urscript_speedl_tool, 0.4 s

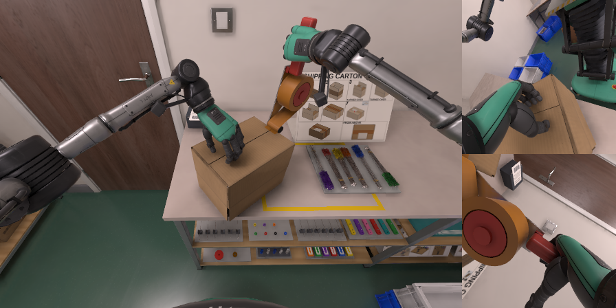R 209 193 594, 47 22 85, -88 10 46, 48, tips 6 -25 116, 21 39 69, 5 37 68, -9 32 63, -19 32 89. L -28 390 373, 3 100 6, -78 -1 62, 44, tips 15 -17 124, 21 -76 125, 4 -76 125, -13 -77 121, -28 -79 109. Base. Head 0 45. Camera 1429, 0 72 69, 100 0 0

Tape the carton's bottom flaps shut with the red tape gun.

speedl(in_tool([0.002, 0.014, -0.031, 0.00, -0.04, -0.02]), a=5) # right
rq_move(125) # right
set_thumb([0.000, 0.000, 0.000]) # right
set_index([-0.002, -0.001, 0.000]) # right
set_middle([0.000, 0.000, 0.000]) # right
set_ring([0.000, 0.000, 0.000]) # right
set_little([0.000, 0.000, 0.000]) # right
speedl(in_tool([0.000, 0.000, 0.000, 0.00, 0.00, 0.00]), a=5) # left
rq_move(138) # left
set_thumb([0.000, 0.000, 0.000]) # left
set_index([0.000, 0.000, 0.000]) # left
set_middle([0.000, 0.000, 0.000]) # left
set_ring([0.000, 0.000, 0.000]) # left
set_little([0.000, 0.000, 0.000]) # left
set_base([0.000, 0.000, 0.000])
set_head([0.00, 0.00])
